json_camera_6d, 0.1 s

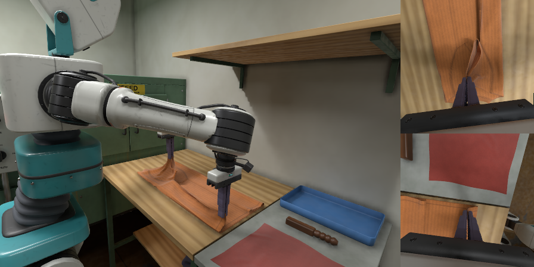R 80 283 756, -3 98 21, -74 12 -66, 4. L -166 129 1190, 1 97 25, -74 18 -65, 3. Base. Camera 1257, 3 -98 -21
{"right": {"position": [0.080, 0.283, 0.756], "rotation": [0.673, 0.174, -0.719, -0.739, 0.115, -0.663], "gripper": 0.004}, "left": {"position": [-0.166, 0.129, 1.190], "rotation": [0.671, 0.181, -0.719, -0.741, 0.176, -0.648], "gripper": 0.003}, "base": [0.000, 0.000, 0.000]}

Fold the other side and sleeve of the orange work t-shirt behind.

{"right": {"position": [0.083, 0.286, 0.759], "rotation": [0.672, 0.174, -0.720, -0.740, 0.117, -0.663], "gripper": 0.006}, "left": {"position": [-0.158, 0.145, 1.201], "rotation": [0.671, 0.181, -0.719, -0.741, 0.181, -0.646], "gripper": 0.000}, "base": [0.000, 0.000, 0.000]}
